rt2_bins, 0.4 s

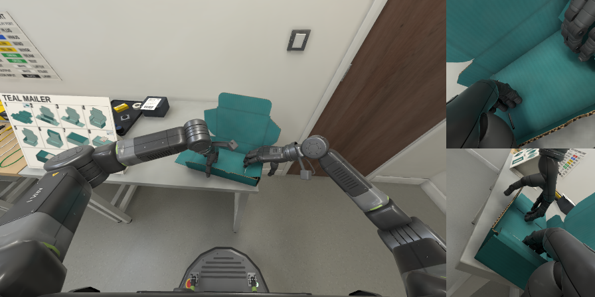R 432 -140 874, 6 21 -98, 28 94 21, 90, tips 15 -3 124, 21 103 124, 4 101 124, -12 106 120, -27 102 103. L 440 50 879, -26 6 -96, -94 21 27, 77, tips 15 0 124, 20 -93 125, 4 -93 125, -13 -94 122, -28 -95 107. Base. Camera 91 -1 1382, 67 1 -75, 1 -100 0

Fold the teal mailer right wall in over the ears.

0 125 119 128 128 128 128 1 128 126 128 129 131 126 128 129 129 128 126 129 127 128 128 128 128 128 128 128 128 44 128 128 128 129 127 128 127 127 129 128 128 128 128 128 128 128 128 128
